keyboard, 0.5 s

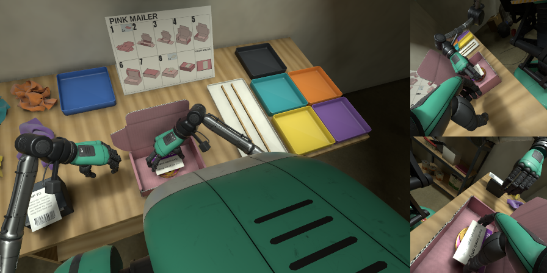R -27 808 388, 3 100 -7, -90 0 -44, 95, tips 15 -9 124, 24 101 125, 6 101 125, -10 43 56, -22 42 51. L -212 727 304, 0 100 0, -93 0 -38, 41, tips 15 -19 124, 21 -75 125, 4 -75 125, -13 -76 122, -27 -78 109. Base. Camera 1654, 11 84 53, 99 -13 0

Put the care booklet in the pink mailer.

R> f6 x15
